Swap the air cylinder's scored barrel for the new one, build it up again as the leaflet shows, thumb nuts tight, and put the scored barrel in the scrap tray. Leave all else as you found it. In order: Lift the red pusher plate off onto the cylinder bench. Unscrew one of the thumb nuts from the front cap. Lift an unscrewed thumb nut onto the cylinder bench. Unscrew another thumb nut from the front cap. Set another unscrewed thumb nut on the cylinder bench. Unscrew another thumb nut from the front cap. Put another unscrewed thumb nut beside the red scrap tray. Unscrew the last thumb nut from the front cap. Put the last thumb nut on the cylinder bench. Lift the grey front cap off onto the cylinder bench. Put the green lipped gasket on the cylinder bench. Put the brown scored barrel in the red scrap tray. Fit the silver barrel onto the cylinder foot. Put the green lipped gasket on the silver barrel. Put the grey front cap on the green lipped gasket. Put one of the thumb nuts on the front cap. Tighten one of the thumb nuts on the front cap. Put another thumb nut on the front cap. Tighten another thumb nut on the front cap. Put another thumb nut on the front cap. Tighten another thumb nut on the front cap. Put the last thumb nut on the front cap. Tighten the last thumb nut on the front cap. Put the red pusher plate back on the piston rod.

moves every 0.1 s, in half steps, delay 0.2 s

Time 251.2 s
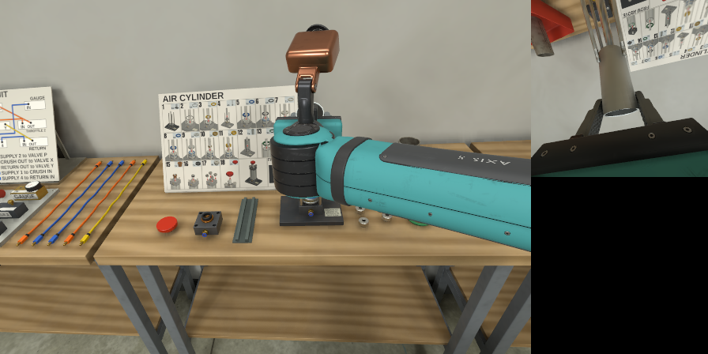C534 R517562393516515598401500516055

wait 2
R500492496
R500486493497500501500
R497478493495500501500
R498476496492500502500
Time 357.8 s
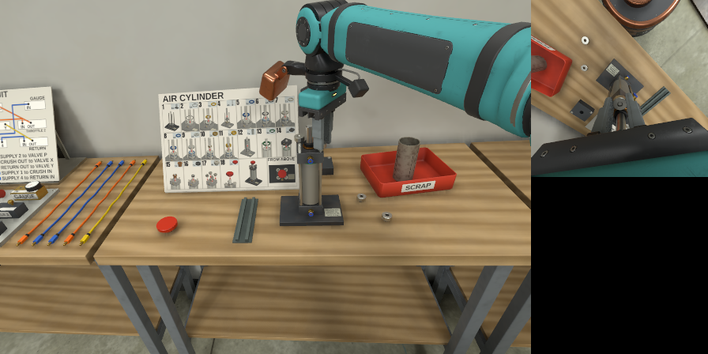C534 R524581397500600500429500429022

R499500495500576500500
R498500496500574500500
R498500496500574500490
R498500496500574500500
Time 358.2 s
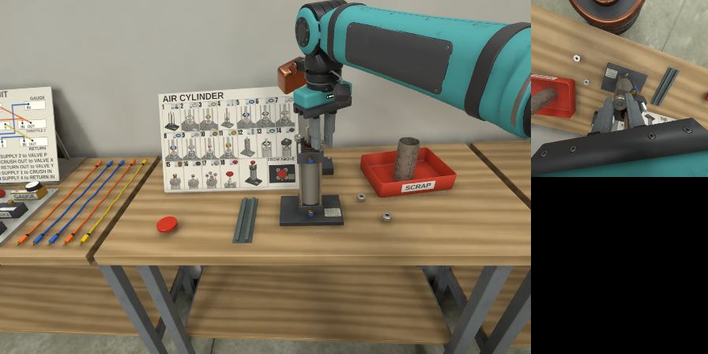C534 R524581396500600500407500464022

R498500496500576500500
R498500496500576500500
R498500496500568500510
R499500497500528500506
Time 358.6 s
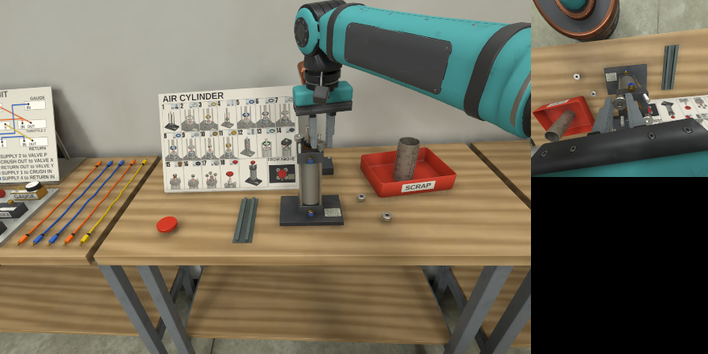C534 R523581396500600500400500505022

R501498498500484500500
R503496499500448500500
R503496499500428500500
R505498499500406500500
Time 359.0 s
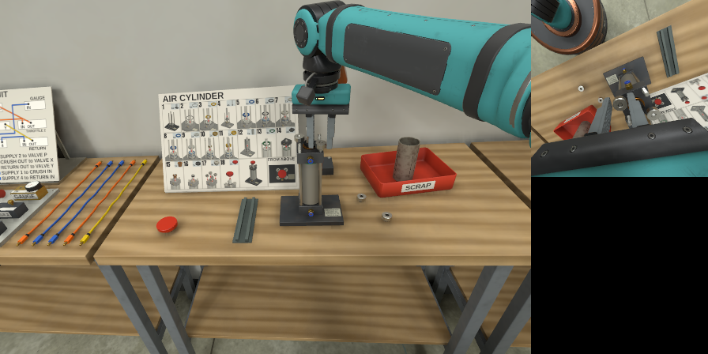C534 R523582396500600500402500518028

R505498499500384500500
R505498499500370500500
R504496500500362500500
R503496502499358502500
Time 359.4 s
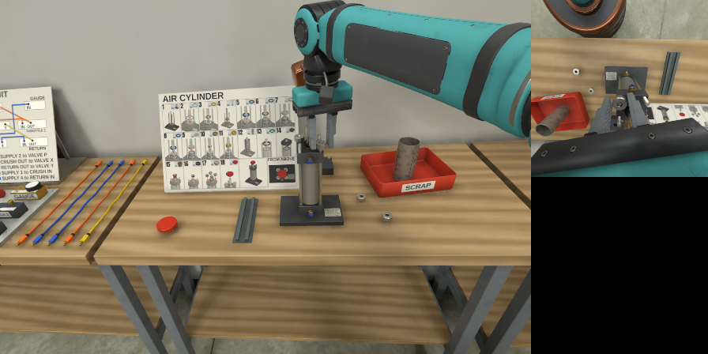C534 R524582396501600500406501465028

R505498503499354502500
R502498504499352502500
R502498504500356500497
R502498501500426500500
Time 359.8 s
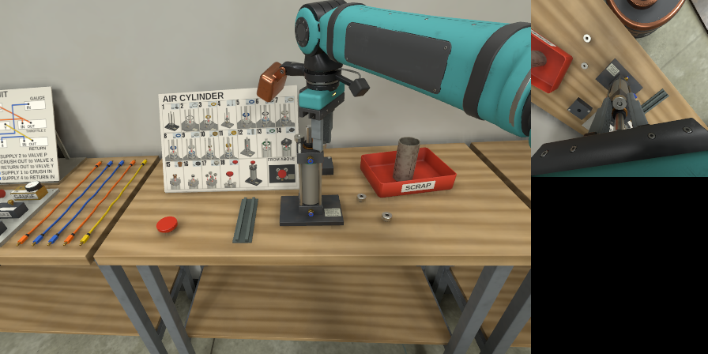C534 R524581397500600500459500409028

R502498497500516500493
R501498494499594502500
R500498493499634502500
R500498493500644500500
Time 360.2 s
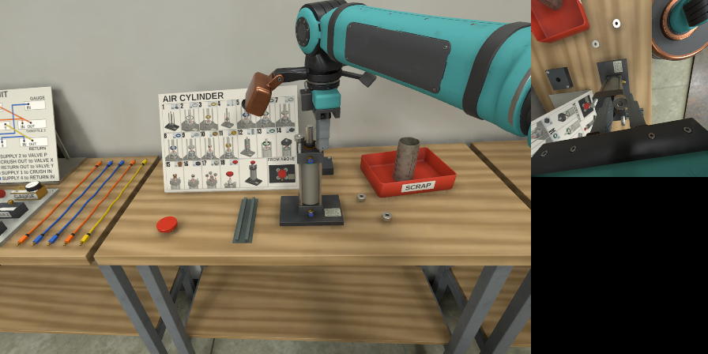C534 R524581397500600500492500400024

R499498495500646500492
R499498495500644500500
R496498495500642500500
R496498495500644500500
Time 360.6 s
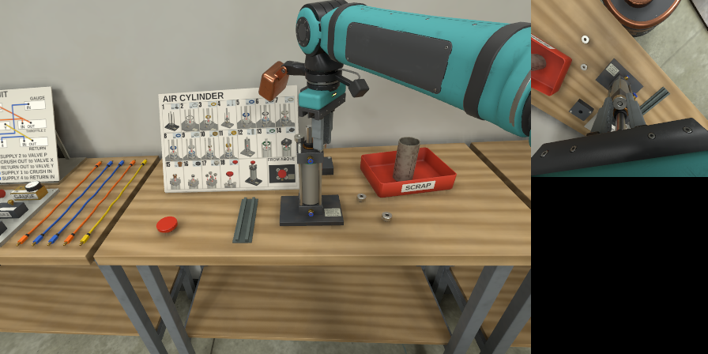C534 R524581397500600500423500436023

R496498495500644500508
R498498496500590500500
R501498498500500500510
R504498498498420499505
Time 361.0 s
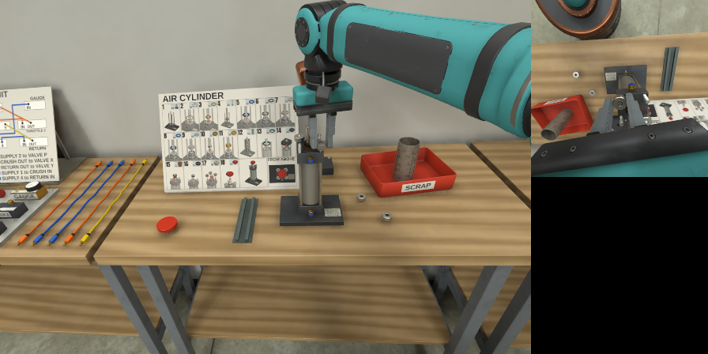C534 R523581396500600500401500510024

R505498499500376500500
R505498499500362500500
R504498500500358500500
R504498500500356500500
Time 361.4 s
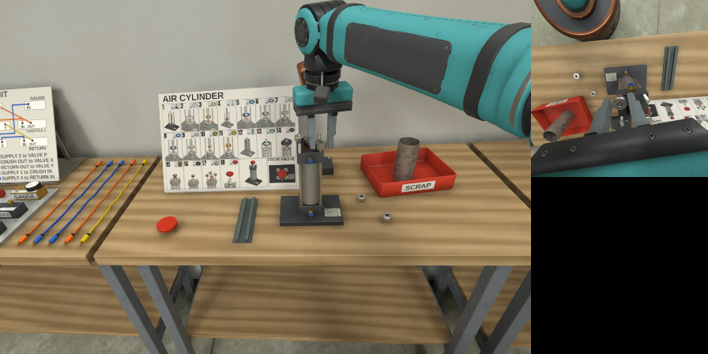C534 R524582396500600500403500474028

R503498502500354500500
R505496503502354501500
R502496504500352500500
R503498502500394500497
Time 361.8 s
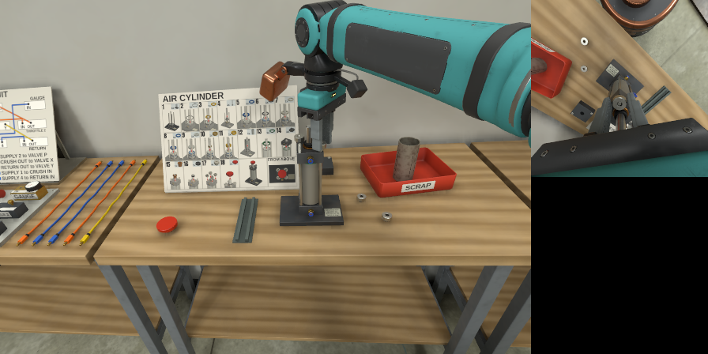C534 R524582397501600500452500412028

R501498498499480502500
R502498497499566502493
R500498496499620502500
R500498493500642500500
